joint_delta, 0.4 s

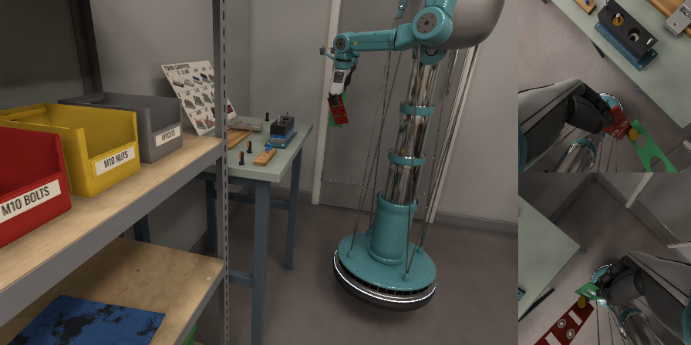R joints -1 14 -30 93 18 -77 122, 309 -92 1004, 8 74 -67, 1 -67 -74, 0, tips 14 42 123, 24 49 125, 7 50 125. L joints 1 13 -29 91 20 -80 115, 316 98 1006, 0 -73 -68, -4 -68 73, 0, tips 17 -40 123, 21 -53 125, 4 -50 124. Torso joints 658. Base. Camera 226 1436 1210, 26 -89 -37, -96 -29 3

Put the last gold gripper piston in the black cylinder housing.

R500502503500510501496500t504529485i494486493m498484491 L500500501500503501499500t503468483i498519491m501511494 B564504500
